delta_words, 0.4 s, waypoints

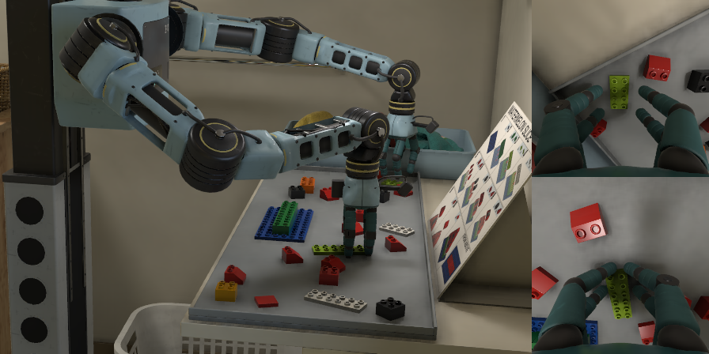R 184 536 1534, 1 100 0, -5 0 -100, 8, tips 19 -12 131, 19 12 131, -19 26 131, -19 -26 131. L 322 509 2006, 0 100 0, -56 0 -83, 46, tips 18 31 131, 19 -31 131, -19 -31 131, -19 31 131. Base. Camera 559, 1 26 97, 100 -3 0

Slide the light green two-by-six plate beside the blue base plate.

R left 40 near 1 cw 2 open 1t500500500i500500500m500500500r500500500 L right 0 cw 1 close 1t500500500i500500500m500500500r500500500 B500500500
